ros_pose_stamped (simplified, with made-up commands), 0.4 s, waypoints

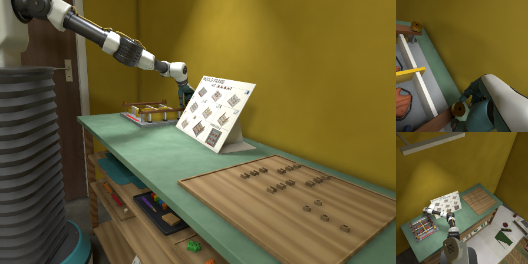R 389 -712 874, -1 0 -100, 90 -43 -1, 20, tips 15 22 125, 16 71 125, 6 43 74, -10 40 66, -21 39 59. Base. Camera -1048 -721 1126, 96 -5 -27, -4 -100 5
pose: {position: {x: 0.3895, y: -0.7123, z: 0.8740}, orientation: {x: -0.845, y: -0.534, z: 0.003, w: 0.002}}
gripper: {position: 0.0202}
thumb: {thumb_x: 0.0146, thumb_y: 0.0222, thumb_z: 0.1246}
index: {index_x: 0.0155, index_y: 0.0714, index_z: 0.1253}
middle: {middle_x: 0.0063, middle_y: 0.0432, middle_z: 0.0743}
ring: {ring_x: -0.0098, ring_y: 0.0403, ring_z: 0.0657}
little: {little_x: -0.0214, little_y: 0.0388, little_z: 0.0595}
base: {forward: 0.0000, left: 0.0000, turn_left: 0.000}

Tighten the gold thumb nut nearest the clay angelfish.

pose: {position: {x: 0.3900, y: -0.7122, z: 0.8746}, orientation: {x: -0.846, y: -0.534, z: 0.003, w: 0.002}}
gripper: {position: 0.0000}
thumb: {thumb_x: 0.0147, thumb_y: 0.0294, thumb_z: 0.1246}
index: {index_x: 0.0149, index_y: 0.0633, index_z: 0.1254}
middle: {middle_x: 0.0061, middle_y: 0.0436, middle_z: 0.0736}
ring: {ring_x: -0.0099, ring_y: 0.0404, ring_z: 0.0658}
little: {little_x: -0.0210, little_y: 0.0391, little_z: 0.0596}
